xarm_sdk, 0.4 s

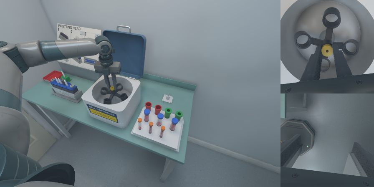R 417 -436 480, 0 0 -100, 0 -100 0, 128. L 583 380 188, 0 0 -100, 28 -96 0, 26. Base. Head 21 45. Camera 131 28 691, 66 25 -71, 35 -94 0
right.set_servo_cartesian([417.1, -435.9, 480.4, -179.9, 0.1, 0.0])
right.set_gripper_position(850)
left.set_servo_cartesian([583.3, 380.5, 187.7, 180.0, 0.2, 16.4])
left.set_gripper_position(172)
base.move(0.0, 0.0, 0.0)
head.move(20.7, 45.2)

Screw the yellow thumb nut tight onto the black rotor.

right.set_servo_cartesian([417.0, -436.1, 480.3, -180.0, 0.1, 0.0])
left.set_servo_cartesian([582.6, 380.7, 186.8, 179.9, 0.2, -43.0])
left.set_gripper_position(109)
